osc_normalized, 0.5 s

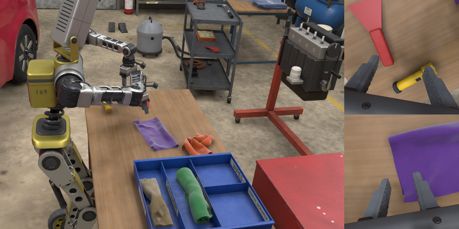R 436 168 81, 25 4 -97, 18 -98 0, 36. L 365 332 154, 0 0 -100, -64 -77 0, 70. Base. Camera 67 -1705 1130, 24 84 -49, 97 -23 7

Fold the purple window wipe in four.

[0.047, 0.026, -0.195, 0.005, 0.006, -0.003, 0.36, 0.000, 0.000, 0.000, 0.000, 0.000, 0.000, -0.26, 0.000, 0.000, 0.000]
